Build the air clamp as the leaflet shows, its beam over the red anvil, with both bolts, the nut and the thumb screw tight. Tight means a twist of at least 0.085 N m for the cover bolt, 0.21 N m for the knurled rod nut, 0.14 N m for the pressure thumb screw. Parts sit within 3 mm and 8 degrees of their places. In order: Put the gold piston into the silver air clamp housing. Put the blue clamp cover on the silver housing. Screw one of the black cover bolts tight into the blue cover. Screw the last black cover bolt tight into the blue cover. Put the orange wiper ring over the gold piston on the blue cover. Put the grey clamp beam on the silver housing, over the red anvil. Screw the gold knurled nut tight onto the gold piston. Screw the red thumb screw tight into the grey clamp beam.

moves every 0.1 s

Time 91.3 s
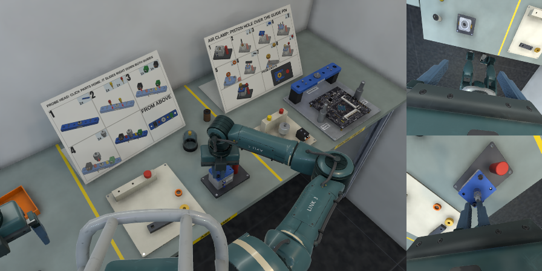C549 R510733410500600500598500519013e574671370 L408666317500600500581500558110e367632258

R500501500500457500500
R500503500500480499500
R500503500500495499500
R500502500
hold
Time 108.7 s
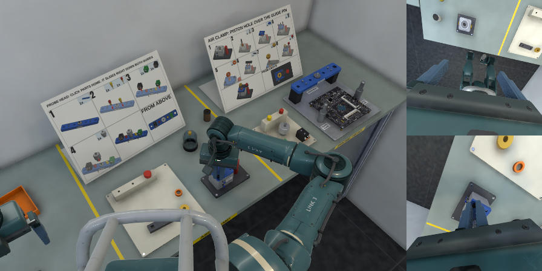C549 R510735410500600500404500528009e573672371 L408666317500600500581500558110e367632258

R500500500501557500500
R500500500501557500500
R499500500500557500500
R500500500500558500500
R500500500500545500500
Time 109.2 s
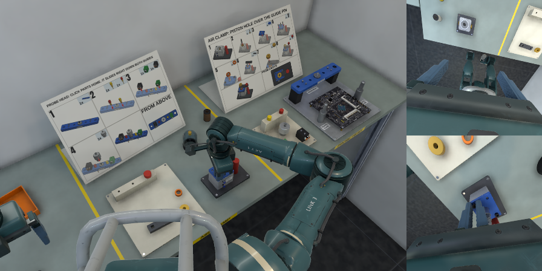C549 R509735410500600500479500598009e573672371 L408666317500600500581500558110e367632258

R500500500500521501500
hold
R500500500500501500500
hold
hold
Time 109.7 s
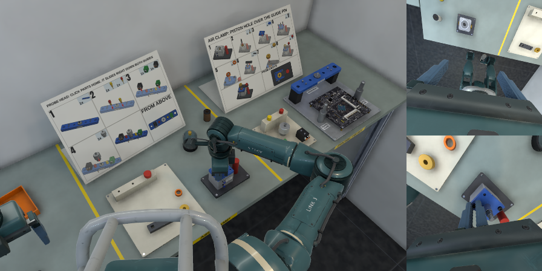C549 R509735410500600500498500600008e573672370 L408666317500600500581500558110e367632258

R500500500500500500514
R500499500500500500505
hold
hold
hold
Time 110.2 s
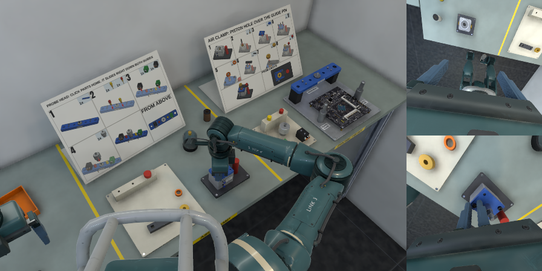C549 R510734410500600500498500600013e574672370 L408666317500600500581500558110e367632258

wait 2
R500499500
R498495499500499500500
R494490499500498500500
R481490497500497500500
R464495494500495500500e476499516
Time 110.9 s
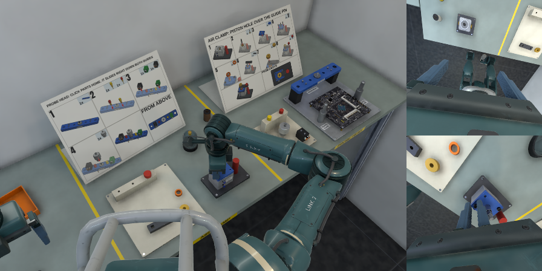C549 R506731409500600500496500600013e571672372 L408666317500600500581500558110e367632258

R452502491500494500500e467500520
R449508491500494500500
R454514492500494500500
R463521493500495500500
R475522495500496500500
